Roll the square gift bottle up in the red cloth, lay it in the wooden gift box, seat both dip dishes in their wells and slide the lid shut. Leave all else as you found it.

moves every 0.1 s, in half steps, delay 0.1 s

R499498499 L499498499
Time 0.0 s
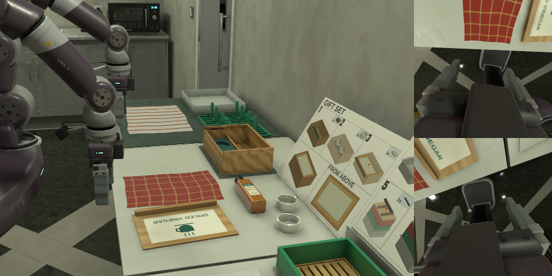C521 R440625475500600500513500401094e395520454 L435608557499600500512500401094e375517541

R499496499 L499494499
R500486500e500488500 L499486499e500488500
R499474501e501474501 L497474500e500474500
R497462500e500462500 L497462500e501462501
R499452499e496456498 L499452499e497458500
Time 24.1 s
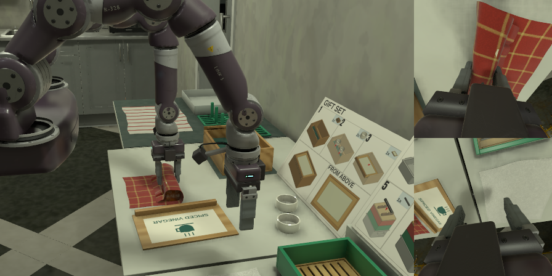C521 R516628458500600500526500403085e475514452 L468660559500600500404500474046e458532556

hold
hold
R497498503 L497496503
hold
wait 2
L501492499507502478500
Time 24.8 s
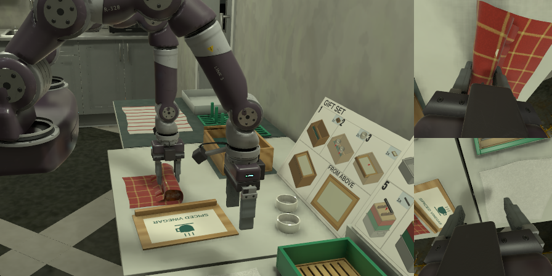C521 R516628458500600500526500403085e475514452 L468660559500600500404500474046e458532557

L503488500512502457500
L501486501515502448500
L501488501513500450500
L503492503513500450500
L506494503513500450500
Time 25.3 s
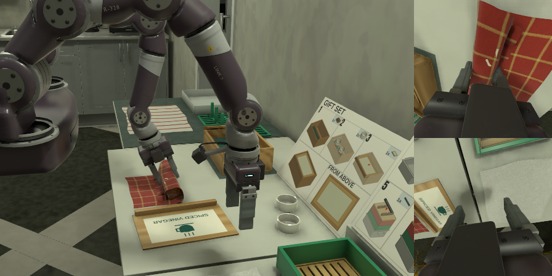C521 R516628458500600500526500403085e475514452 L469658559540591511412541477046e456534556

L504496502515500448500
Re501500501 L504498502514500447500e462582491
L503498500512500448500
L501496501512500451512
L497496500508500471500
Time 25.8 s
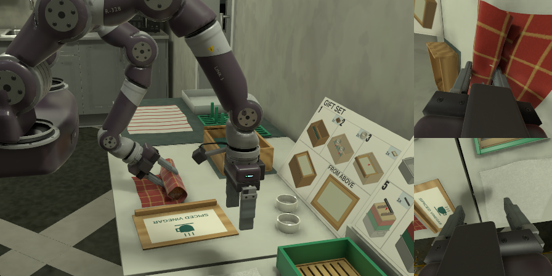C521 R516628458500600500526500403085e475514452 L470658560577561520441580484046e450555555

L497496500503500489500
L497502500
L496500498
L496498498
L493496498500502503516
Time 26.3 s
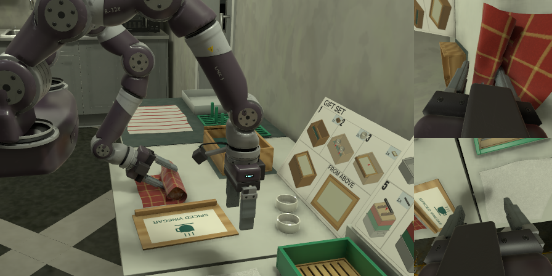C521 R517628458500600500526500403085e475514452 L470657560583552522450585487057e448563554

L476486495
L457482488498500507510
L473486495495500521500
L494494500490500539500
L506500503487500550500
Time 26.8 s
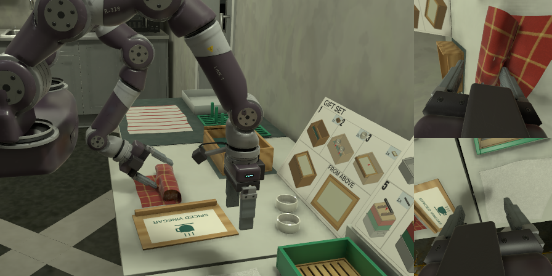C521 R516628458500600500526500403085e475514452 L465653558577561520441579485078e448557555

L507504502485500555500
L507508502486500556500
L507512502486500556503
L504512502485500557500
L503512500485498557500
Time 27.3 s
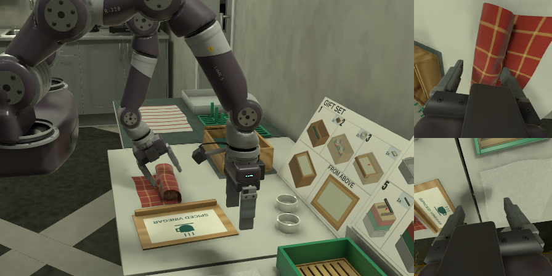C521 R516628458500600500526500403085e475514452 L467657559539591511412541478081e452535555

L503512500485498557500
L501512499485500552500
L500506500490500534500
L500500500497500514460
L497496500500500503460
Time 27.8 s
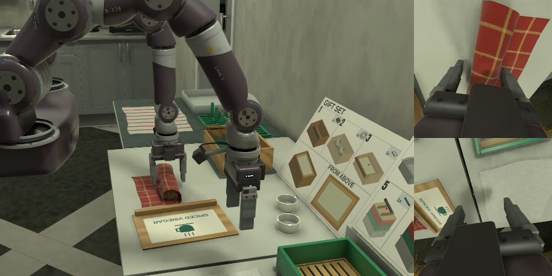C521 R517628458500600500526500403085e475514452 L468660559500600500403500475081e456532556

L497496500500500500460
L497498500500500500460
L499498499500500500490
L499498499500500500490
L497498500501500499490
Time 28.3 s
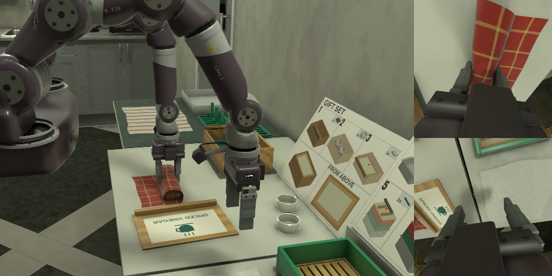C521 R516628458500600500526500403085e475514452 L468660559500600500403500474046e456532556

hold
hold
L500498500500500500500
hold
hold
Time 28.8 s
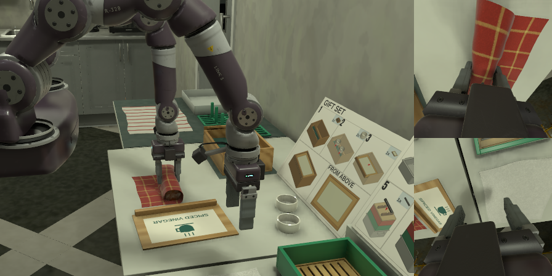C521 R516628458500600500526500403085e475514452 L468660559500600500403500475046e455532556

L497498500
hold
L497498500500500497500
L500496500505500479500
L501492501510500458500
L500492503515500448500
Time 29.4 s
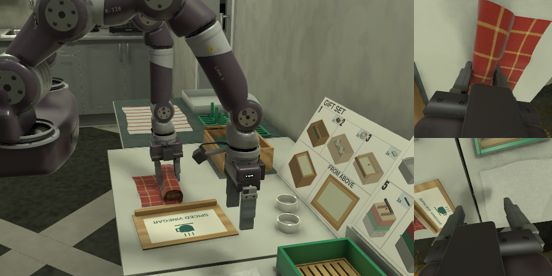C521 R517628458500600500526500403085e475514452 L468659559511599503404512475046e455532556

L500492503513500450500
L503494503513500450500
Re501500501 L507496502514500447500e500562503
L504496502514500447500
L504498502513500450500
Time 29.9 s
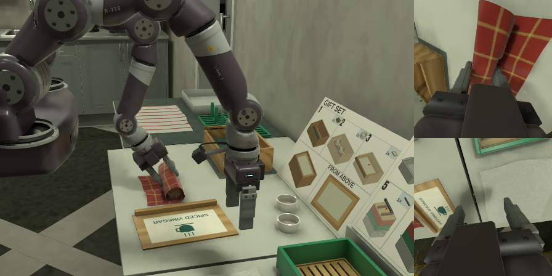C521 R516628458500600500526500403085e475514452 L469658560557581515422559479046e452541555

L504500502513500450500
L503500500513500452512
L500500500508500468500
L496500498
L497502500
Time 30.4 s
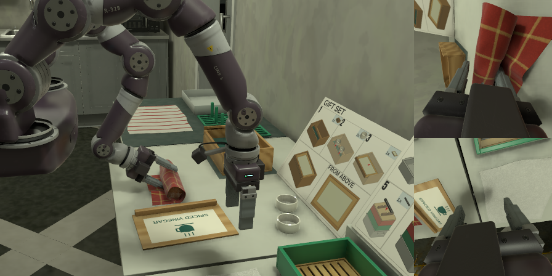C521 R516628458500600500526500403085e475514452 L470657560583552522450585487056e448563555

L497502500
L497500500
L493498498500500503516
L476486495
L457486488498500507509
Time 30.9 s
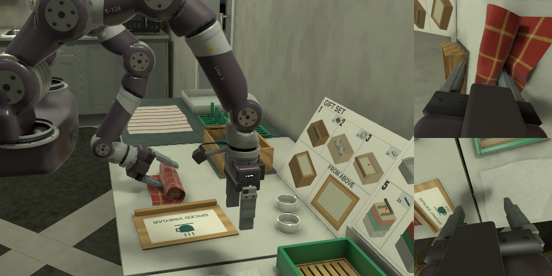C521 R516628458500600500526500403085e475514452 L469655560583552522450585487071e448562555

L473486495495500521500
L494494500490500539503
L507502502485500552500
L510506502485500555500
L508508503485500555500
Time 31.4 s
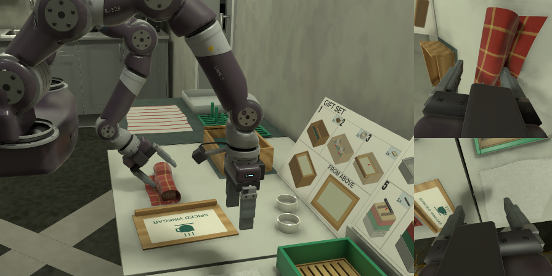C521 R516628458500600500526500403085e475514452 L465654559564575517428566481080e450548555

L507510502484500556500
L504512502485500557500
L503514500485500557500
L503514500484500556500
L501512501486500553500
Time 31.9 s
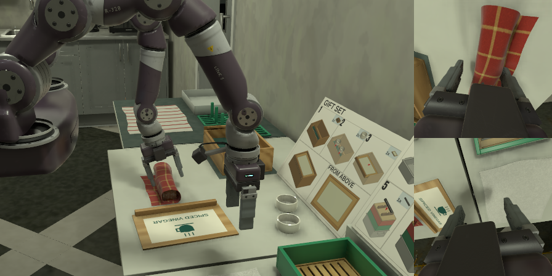C521 R516628458500600500526500403085e475514452 L467659559521598505406521475080e453532556

L500504500491500535500
L499498499497500514460
L497498500500500503460
L497498500500500500460
L500498500500500500460
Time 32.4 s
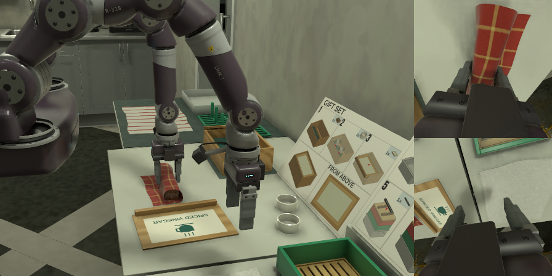C521 R516628458500600500526500403085e475514452 L468660559500600500403500475046e456533556

L500498500500500500490
L500498500500500500490
L500498500499500499490
hold
hold
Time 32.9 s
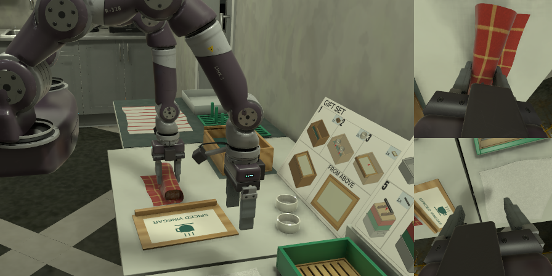C521 R516628458500600500526500403085e475514452 L468660559500600500403500475046e456533556

hold
hold
L500494500507500478500
L501490501513500455500
L500488500515500448500
L501488501513500450500
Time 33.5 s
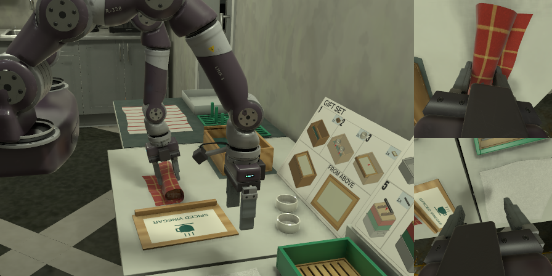C521 R517628458500600500526500403085e475514452 L468659560521597506406522475046e454532556

L504492502513500450500
L504496502513500450500
L504496502514500447500
L504496502514500447500
L504496502515500448500
